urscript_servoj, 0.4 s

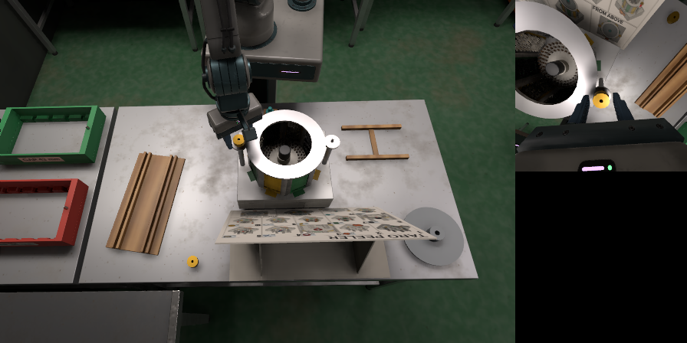R joints 14 22 19 129 -14 31 -19, 439 19 204, 0 0 -100, 57 -82 0, 43. Torso joints 597. Base. Camera 826 125 848, -42 -7 -90, -11 99 -3
servoj([0.2441, 0.3760, 0.3371, 2.2488, -0.2400, 0.5487, -0.3354])
rq_move(156)
set_torso([0.597])
set_base([0.000, 0.000, 0.0000])

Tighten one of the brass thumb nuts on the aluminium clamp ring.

servoj([0.4787, 0.4237, 0.6134, 2.2434, -0.4376, 0.5959, -1.1391])
set_base([0.000, 0.000, 0.0005])
